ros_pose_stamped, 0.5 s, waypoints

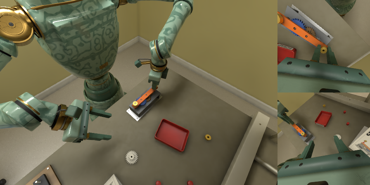R 495 -225 178, 48 56 -67, 77 -64 1, 66. L 467 78 94, 0 0 -100, -40 92 0, 21. Base. Camera 677 -264 588, -39 42 -82, 73 68 0
right_pose: {position: {x: 0.4949, y: -0.2252, z: 0.1781}, orientation: {x: -0.828, y: -0.387, z: -0.370, w: 0.168}}
right_gripper: {position: 0.0660}
left_pose: {position: {x: 0.4672, y: 0.0778, z: 0.0944}, orientation: {x: -0.204, y: 0.979, z: 0.000, w: 0.001}}
left_gripper: {position: 0.0206}
base: {forward: 0.0000, left: 0.0000, turn_left: 0.000}

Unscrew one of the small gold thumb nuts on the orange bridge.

right_pose: {position: {x: 0.4952, y: -0.2238, z: 0.1783}, orientation: {x: -0.827, y: -0.389, z: -0.370, w: 0.168}}
left_pose: {position: {x: 0.4685, y: 0.0817, z: 0.0945}, orientation: {x: -0.702, y: 0.712, z: -0.002, w: 0.002}}
left_gripper: {position: 0.0166}
base: {forward: 0.0003, left: 0.0006, turn_left: 0.000}
